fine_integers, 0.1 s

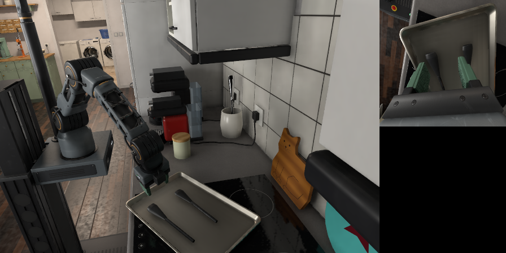R 380 -364 109, 3 34 -94, 86 47 20, 58. Camera 399 -1062 619, 14 90 -41, 98 -18 -6
37962,-36441,10924,-14757,-25647,-4760,5829

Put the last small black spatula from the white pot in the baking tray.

36842,-35857,14717,-14747,-25638,-4766,9400
